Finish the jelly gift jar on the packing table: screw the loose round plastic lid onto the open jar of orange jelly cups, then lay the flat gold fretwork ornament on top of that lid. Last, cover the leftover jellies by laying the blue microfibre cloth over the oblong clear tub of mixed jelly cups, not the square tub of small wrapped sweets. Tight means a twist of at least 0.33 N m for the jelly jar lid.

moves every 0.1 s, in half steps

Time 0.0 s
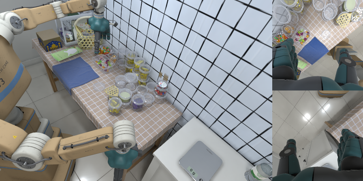C547 R510693315500600500507500600156t500404681i543593684m514593684r486593684l457593684e432656308 L464664500499600499492499400156t500597680i543407683m514407683r486407683l457407683e392628528

R496498498 L496496498t500499500i500501500m500501500r500501500l500501500
L498500507502498499500t500494500i500506500m500506500r500506500l500506500
L498508520502496496500t500488500i500512500m500512500r500512500l500512500
L498520542502490496500t500488500i500512500m500512500r500512500l500512500
L499530565505486493500t500490500i500511500m500511500r500511500l500511500
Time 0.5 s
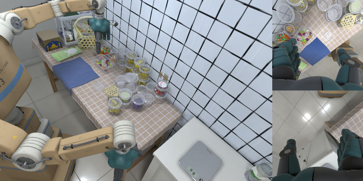C547 R510693315500600500507500600156t500404681i543593684m514593684r486593684l457593684e432656309 L465668507501600501498501400141t500586681i543419684m514419684r486419684l457419684e389627529

L503538580505482491500t500490499i500511500m500511500r500511500l500511500
L504542587507480489500t500490500i500511500m500511500r500511500l500511500
L505544591507480489500t500490500i500511500m500511500r500511500l500511500
L505544591507480489500t500490500i500511500m500511500r500511500l500511500
L505544589507480489500t500490500i500509500m500509500r500509500l500509500
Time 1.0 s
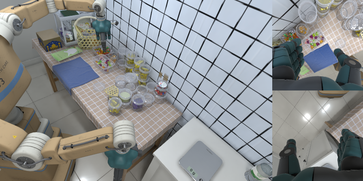C547 R510693315500600500507500600156t500404681i543593684m514593684r486593684l457593684e432656308 L467679529508600506514504401115t500574681i543433684m514433684r486433684l457433684e379622532

L507546587508480488500t500490500i500504500m500504500r500504500l500504500
L512552581508482488500t500501500i500499500m500499500r500499500l500499500
L517560571507484489500t500495500i500503500m500503500r500503500l500503500
L522566562507486492500t500499500i500502500m500502500r500502500l500502500
L529564554507490492500t500497500
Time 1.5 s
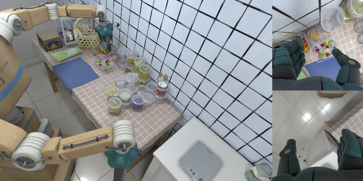C547 R510693315500600500506500600156t500404681i543593684m514593684r486593684l457593684e432656308 L472696551514598512530507405103t500567681i543438684m514438684r486438684l457438684e379633531

L524554539505492493500t500497500
L515536524503494495500t500494500i500502500m500502500r500502500l500502500
L507516512505496496500t500485500i500507500m500507500r500507500l500507500
L500502503t500501500i500499500m500499500r500499500l500499500
R496496498 Lt500502500i500498500m500498500r500498500l500498500
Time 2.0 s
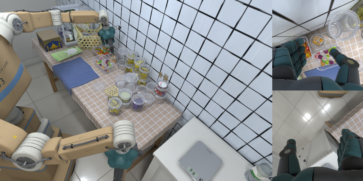C547 R510693315500600500507500600156t500404681i543593684m514593684r486593684l457593684e432656308 L476705558517597515535508407093t500560681i543441684m514441684r486441684l457441684e384642527

hold
hold
hold
L496494498
L495490497
hold
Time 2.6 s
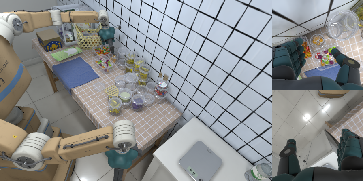C547 R510693315500600500507500600156t500404681i543593684m514593684r486593684l457593684e432656308 L476705558517597515535509407098t500563681i543439684m514439684r486439684l457439684e383642528

hold
hold
L498504501
L501516504
L506534508
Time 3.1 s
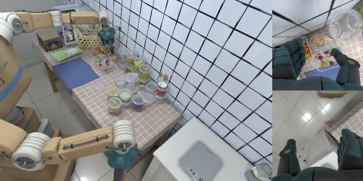C547 R510693315500600500507500600156t500404681i543593684m514593684r486593684l457593684e432656308 L477708559517597515535509407099t500564681i543439684m514439684r486439684l457439684e384643527

L512546511500500497500
L514554511
L512556511
L511552507
L505546503
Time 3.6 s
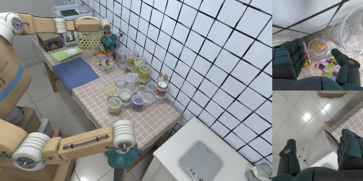C547 R510693315500600500506500600156t500404681i543593684m514593684r486593684l457593684e432656308 L481724562518597514535508407099t500564681i543439684m514439684r486439684l457439684e391652521

L501534502
L498526501
L499516498
L497508497
hold
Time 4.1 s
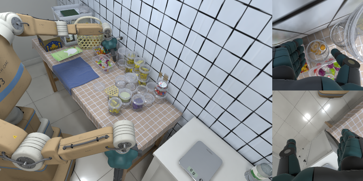C547 R510693315500600500507500600156t500404681i543593684m514593684r486593684l457593684e432656308 L481730562518597515535508407099t500564681i543439684m514439684r486439684l457439684e393656518

hold
hold
Lt500496500i500505500m500505500r500505500l500505500
Lt500491500i500510500m500510500r500510500l500510500
Lt500490500i500511500m500511500r500511500l500511500
Lt500490500i500511500m500511500r500511500l500511500
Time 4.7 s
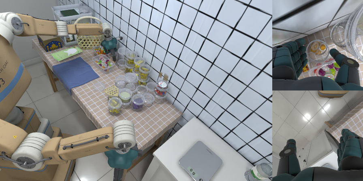C547 R510693315500600500507500600156t500404681i543593684m514593684r486593684l457593684e432656308 L481730562518597515535508407083t500557681i543448684m514448684r486448684l457448684e393656518

Lt500490500i500512500m500512500r500512500l500512500
Lt500501500i500512500m500500499r500500499l500500499
L497496497t500492499i500502499m500502499r500502499l500502499
Lt500481497i500506499m500505499r500505499l500505499
Lt500472495i500509499m500509499r500509499l500508499
Lt500475496l500509499
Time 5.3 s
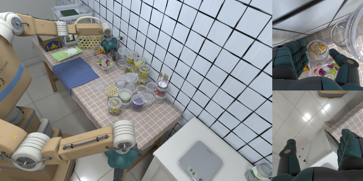C547 R510693315500600500507500600156t500404681i543593684m514593684r486593684l457593684e432656308 L481730562518597515535508407077t500554680i543451684m514451684r486451684l457451684e394656518

Lt500474496i500512499m500513499r500513499l500512499
R496492498 L497490497t500475496
R496480498e505472506 L497478497e518484490
R497462497e505452506 L497460500e518466490
R497448497e506442508 L497444500e516456492
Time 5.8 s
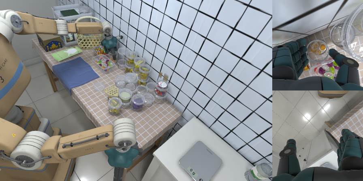C547 R510689315500600500506500600156t500404681i543593684m514593684r486593684l457593684e432652308 L482726562518597515535508407073t500551680i543453684m514453684r486453684l457453684e394652518

R496444498e508442507 L493440498t500475496i500512498m500513498r500513498l500512498e515456493
R496448498e508444507 L496444498e516458492
R497456500e506448508 L496452498e520460489
R497466500e505450509 L497462497e521464488
R496476498e503460507 L496474498e521472485
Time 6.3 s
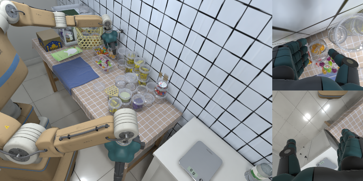C547 R510677315500600500507500600156t500404681i543593684m514593684r486593684l457593684e432639309 L482714562518597515535508407073t500551680i543453684m514453684r486453684l457453684e393640518

hold
hold
hold
hold
hold
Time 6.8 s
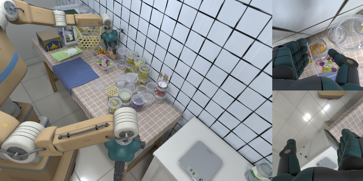C547 R510676315500600500506500600156t500404681i543593684m514593684r486593684l457593684e431638309 L481713562518597515535508407073t500551680i543453684m514453684r486453684l457453684e394639518

L495486497
L492480493
L488472489
L485466484500502500500
L476460473500506500500
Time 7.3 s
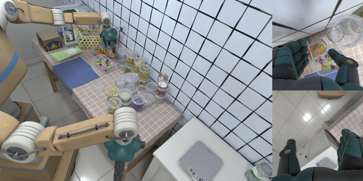C547 R510676315500600500507500600156t500404681i543593684m514593684r486593684l457593684e431638308 L480709561518597515535508407073t500551680i543453684m514453684r486453684l457453684e390637520

L467460460500508500500
L459466443498512501500
L455476428497516503500
L457486419495520504500
L462492415495522504500
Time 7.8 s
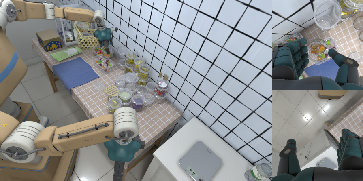C547 R510676315500600500507500600156t500404681i543593684m514593684r486593684l457593684e432638308 L470702544519597513522508403073t500551680i543453684m514453684r486453684l457453684e374632527

L467496411494522505500
L467500408493524508500
L468502407493524508500
L468502407494524505500
L467504408494526505500
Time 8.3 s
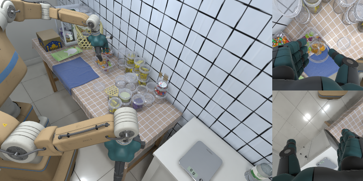C547 R510676315500600500507500600156t500404681i543593684m514593684r486593684l457593684e432638309 L461703519516599505500505400073t500551680i543453684m514453684r486453684l457453684e368633527

L465506410495526507500
L464508411497526505500
L462512412497528503500
L458516413497530503500
L456518417497530503500
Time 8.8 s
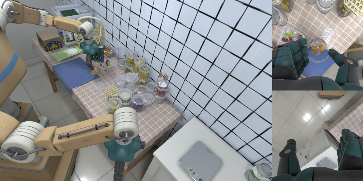C547 R510676315500600500507500600156t500404681i543593684m514593684r486593684l457593684e432638309 L451707495513599499474503404073t500551680i543453684m514453684r486453684l457453684e364644522

L454520419498530501500
L456524420498530501500
L458530423498528501500
L462534431500524503500
L470540444501520502500
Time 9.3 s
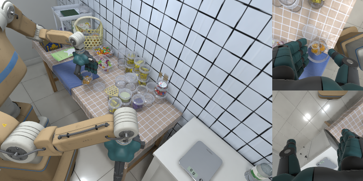C547 R510676315500600500507500600156t500404681i543593684m514593684r486593684l457593684e432638309 L440715475512599495449502414073t500551680i543453684m514453684r486453684l457453684e356665506

L478544461500514500500
L485542476498508501500
R497496500 L490536488
L496526495
L499516498500500500500
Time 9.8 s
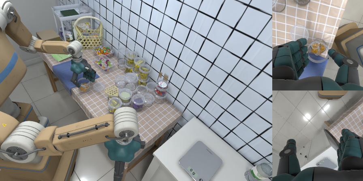C547 R510676315500600500507500600156t500404681i543593684m514593684r486593684l457593684e432638309 L437726469511599494443502418073t500551680i543453684m514453684r486453684l457453684e351675492

L499508498
hold
L497498500
hold
hold
Lt500481498i500509499m500509499r500509499l500509499
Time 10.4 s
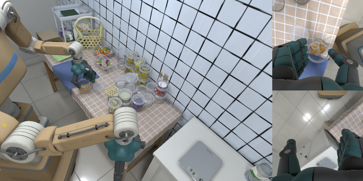C547 R510676315500600500507500600156t500404681i543593684m514593684r486593684l457593684e432638309 L437728468511599494443502418073t500551680i543453684m514453684r486453684l457453684e350675491

Lt500494500i500503500m500503500r500503500l500503500
Lt500501500i500499500m500499500r500499500l500499500
Lt500501500i500498500m500498500r500498500l500498500
Lt500501500i500498500m500498500r500498500l500498500
Lt500501500i500498500m500498500r500497500l500498500
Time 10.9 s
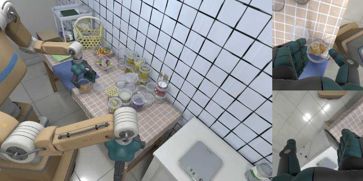C547 R510676315500600500507500600156t500404681i543593684m514593684r486593684l457593684e432638309 L437728469511599494443502418077t500554680i543451684m514451684r486451684l457451684e350675491

Lt500505500i500494500m500494500r500494500l500494500
Lt500512500i500489500m500489500r500487500l500489500
Lt500518500i500485500m500485500r500483500l500485500
Lt500516500i500485500m500485500r500485500l500485500
Lt500510500
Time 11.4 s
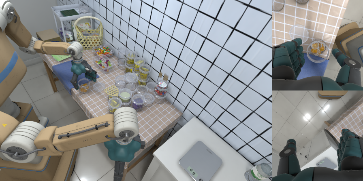C547 R510676315500600500507500600156t500404681i543593684m514593684r486593684l457593684e432638309 L437728469511599494443502418106t500568681i543436684m514436684r486436684l457436684e350675491

hold
hold
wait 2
L499486498
L500472500501496502500
L513460503504484505500
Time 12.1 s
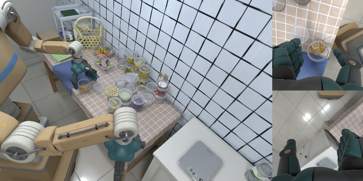C547 R510676315500600500507500600156t500404681i543593684m514593684r486593684l457593684e432638309 L437725469511599495444502417115t500572681i543431684m514431684r486431684l457431684e352674492

L529458507508468509500
L551468515509446514500
L569484521506428513500
L577502528503422507500
L572516529503428503500
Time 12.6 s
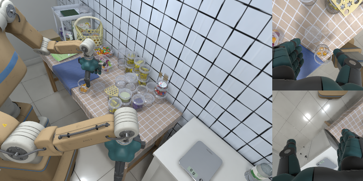C547 R510676315500600500506500600156t500404681i543593684m514593684r486593684l457593684e432638309 L453720474500600503494503400115t500572681i543431684m514431684r486431684l457431684e374674490

L557534523502444499500
L541550516500462497500
L523556510500478497500
L511550504502492496500
L502538499503498497500
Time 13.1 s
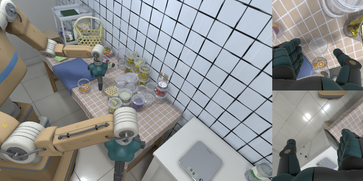C547 R510676315500600500507500600156t500404681i543593684m514593684r486593684l457593684e432638309 L463732478498600502527503404115t500572681i543431684m514431684r486431684l457431684e382675486

L497524497
hold
L496500498
hold
hold
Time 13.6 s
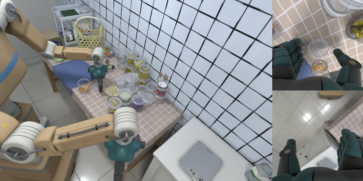C547 R510676315500600500507500600156t500404681i543593684m514593684r486593684l457593684e432638309 L463737478499600503527504404115t500572681i543431684m514431684r486431684l457431684e381676484

L497502500
L496508498
L495516497
L495520497
L496520498
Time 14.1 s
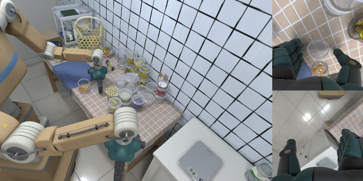C547 R510676315500600500507500600156t500404681i543593684m514593684r486593684l457593684e432638309 L463740478499600503527504404115t500572681i543431684m514431684r486431684l457431684e381677482

L499516498
L499510498
L499504498
hold
hold
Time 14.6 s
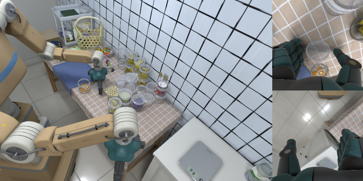C547 R510676315500600500507500600156t500404681i543593684m514593684r486593684l457593684e432638309 L463744478500600502527503404115t500572680i543431684m514431684r486431684l457431684e380677482

L496498498t500498500i500502500m500502500r500502500l500502500
L496496498t500492500i500507500m500507500r500507500l500507500
Lt500488500i500511500m500511500r500511500l500511500
L497496500t500488500i500511500m500511500r500511500l500511500
L497496500t500488500i500511500m500511500r500511500l500511500
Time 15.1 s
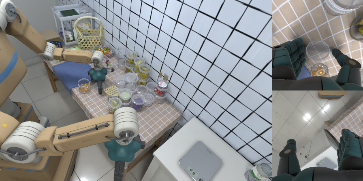C547 R510676315500600500507500600156t500404681i543593684m514593684r486593684l457593684e432638309 L463743478499600503527503404102t500566680i543439684m514439684r486439684l457439684e380678482

Lt500488500i500511500m500511500r500511500l500511500
Lt500488500i500511500m500511500r500511500l500511500
Lt500488500i500512500m500512500r500512500l500512500
Lt500495500i500501500m500500499r500500499l500501500
Lt500485499i500503499m500502499r500502499l500503499
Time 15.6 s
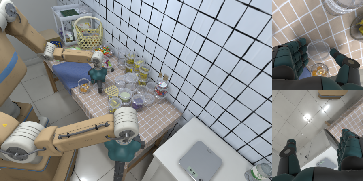C547 R510676315500600500507500600156t500404681i543593684m514593684r486593684l457593684e432638309 L463743478499600503527503404083t500559680i543450684m514450684r486450684l457450684e380678482

Lt500475497i500507499m500506499r500506499l500507499
Lt500473497i500510499m500509499r500509499l500510499
L497494500t500473497i500512499m500512499r500512499l500512499
L497482500
L499464498500498500500
L499434498500490500500
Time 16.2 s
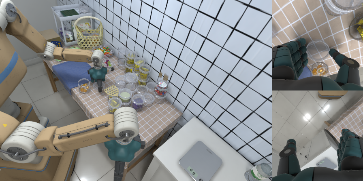C547 R510676315500600500507500600156t500404681i543593684m514593684r486593684l457593684e432638309 L463740478499600503528503404081t500556680i543449684m514449684r486449684l457449684e380677483

L499414498500478500500
L495410497499452498500
L491424495500428500500
L485448494498410501500
L481468492497400500500
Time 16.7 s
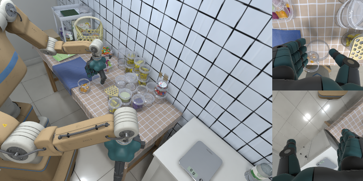C547 R510676315500600500507500600156t500404681i543593684m514593684r486593684l457593684e432638309 L461721477499600503572503431081t500556680i543449684m514449684r486449684l457449684e382672490

L475482492497396500500
L472490491498394501500
L471494490498396501500
L469496487498396501500
L467496488500394500500
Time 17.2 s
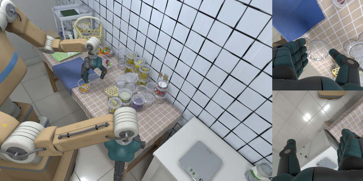C547 R510676315500600500507500600156t500404681i543593684m514593684r486593684l457593684e432638309 L454718475497600499597503524081t500556680i543449684m514449684r486449684l457449684e377672493

L466496489499394498500
L467498488499394498500
L467498488497394500500
L467498488497394500500
L468498490498394501500
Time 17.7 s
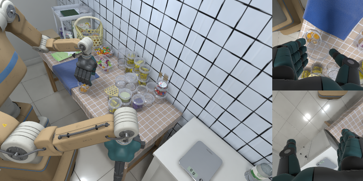C547 R510676315500600500507500600156t500404681i543593684m514593684r486593684l457593684e432638309 L446719472500600497530502595081t500556680i543449684m514449684r486449684l457449684e368673494

L471498490498394501500
L473500489497394500500
L473500489497398500500
L474498490498408501500
L479498494498430501500
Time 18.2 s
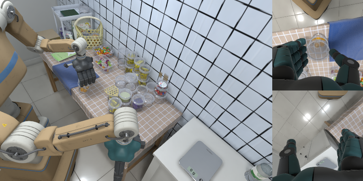C547 R510676315500600500507500600156t500404681i543593684m514593684r486593684l457593684e432638309 L439719469502600498438503578081t500556680i543449684m514449684r486449684l457449684e360674493

L488498494500456500500
L492498496500480500500
hold
L497496500500500500500
hold
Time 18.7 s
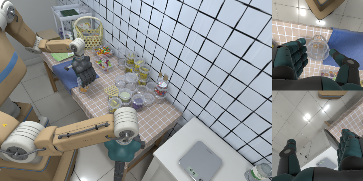C547 R510676315500600500507500600156t500404681i543593684m514593684r486593684l457593684e432638309 L437719469503600498423503564081t500556680i543449684m514449684r486449684l457449684e359675492

L499496498
L499496498500500500500
hold
L497500500
L497506500
L497512500
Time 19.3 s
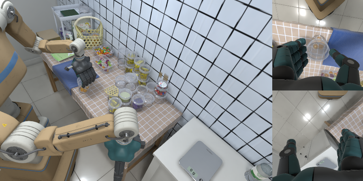C547 R510676315500600500507500600156t500404681i543593684m514593684r486593684l457593684e432638309 L437720469503600498423503564081t500556680i543449684m514449684r486449684l457449684e358675492

L497518500
L497520500
L497518500
L497514500
L499508498
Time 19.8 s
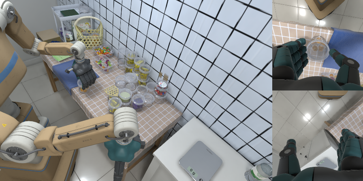C547 R510676315500600500507500600156t500404681i543593684m514593684r486593684l457593684e432638309 L437725469502600498423503564081t500556680i543449684m514449684r486449684l457449684e357677489

L499506498
hold
hold
L499506498500514500500
L499504498500532500500
L497504500500552500500
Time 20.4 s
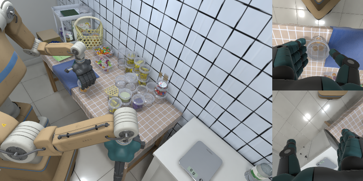C547 R510676315500600500507500600156t500404681i543593684m514593684r486593684l457593684e432637309 L437725469502600498431503572081t500556680i543449684m514449684r486449684l457449684e357677489

L497504500500568500500
L497504500500586500500
L496504498500600500500
L494504499500606500500
L496506501501606502500
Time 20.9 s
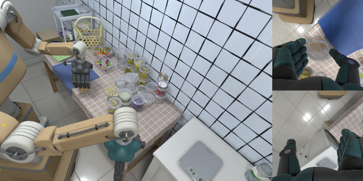C547 R510676315500600500507500600156t500404681i543593684m514593684r486593684l457593684e432637309 L437726469500600497506503600081t500556680i543449684m514449684r486449684l457449684e358676490

L496506501503608500500
L494504502503606500500
L494504502501606502500
L494506502501606502500
L497506503503606500500
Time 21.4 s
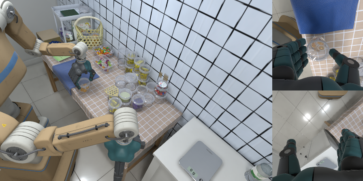C547 R510676315500600500507500600156t500404681i543593684m514593684r486593684l457593684e432638309 L437726469497600498588503547081t500556680i543449684m514449684r486449684l457449684e360677488

L497504503503606500500
L497504503501608502500
L497506503500606500500
L497506503502606499500
L497504503502606499500
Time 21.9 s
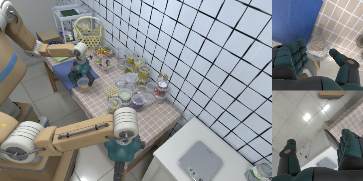C547 R510676315500600500507500600156t500404681i543593684m514593684r486593684l457593684e432637309 L437726469498600502586503450081t500556680i543449684m514449684r486449684l457449684e360678486

L498504501501606502500
L498506501501606502500
L498506501503604500500
L498504501502606499500
L498506501501606502500
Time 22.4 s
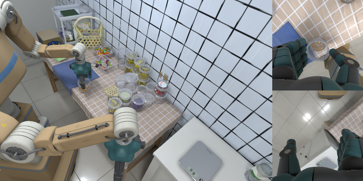C547 R510676315500600500507500600156t500404681i543593684m514593684r486593684l457593684e432637309 L437726470500600503514503401081t500556680i543449684m514449684r486449684l457449684e358679485

L497506500501606502500
L497504500503606500500
L497504500503600500500
L496504501503574500500
L496504501503542500500
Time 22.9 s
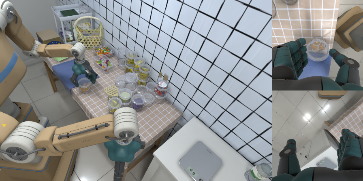C547 R510676314500600500507500600156t500404681i543593684m514593684r486593684l457593684e432637309 L438726469503600502424503436081t500556680i543449684m514449684r486449684l457449684e357678486

L496504501502518499500
hold
hold
R494502512507506505500t500502500i500498500m500498500r500498500l500498500 L498498504
R490506529516512510500t500508500i500492500m500492500r500492500l500492500 L498490504
